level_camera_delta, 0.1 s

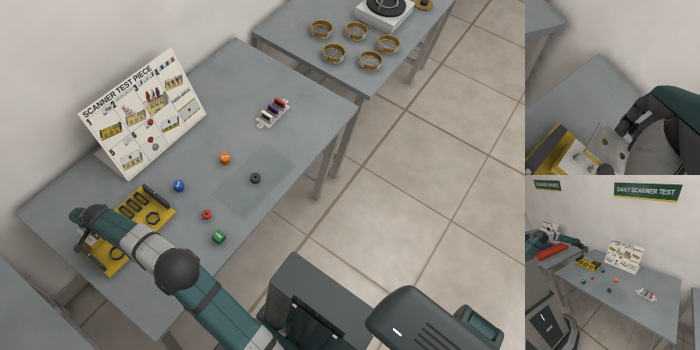R -494 1214 543, 0 100 0, -79 0 61, 22, tips 16 22 106, 17 72 107, 6 45 64. Base. Camera 1301, 4 85 53, 100 -5 0

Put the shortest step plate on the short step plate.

R500513500500500500485t500504499i501496500m500500500
